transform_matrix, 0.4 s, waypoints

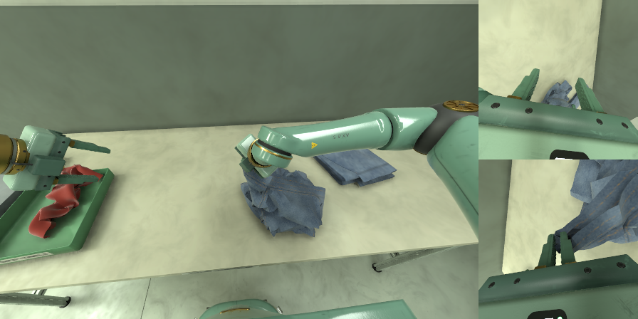R 490 -67 1007, 58 16 -80, -58 -61 -54, 10. L 445 315 1086, 52 -37 -77, 62 -45 64, 66. Base. Head -6 46. Camera 146 -8 1377, 69 -7 -72, -10 -99 0
right matrix: 0.575 -0.581 0.576 0.490 -0.776 -0.611 0.159 -0.067 0.260 -0.538 -0.802 1.007; gripper: 0.010
left matrix: 0.586 0.619 0.522 0.445 0.810 -0.454 -0.372 0.315 0.007 0.641 -0.767 1.086; gripper: 0.066
base: 0.000 0.000 0.000
head: -0.100 0.800

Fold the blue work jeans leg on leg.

right matrix: 0.668 -0.507 0.545 0.500 -0.701 -0.675 0.232 -0.014 0.250 -0.537 -0.806 0.969; gripper: 0.006
left matrix: 0.587 0.618 0.523 0.445 0.810 -0.454 -0.372 0.315 0.007 0.642 -0.767 1.087
head: -0.100 0.799
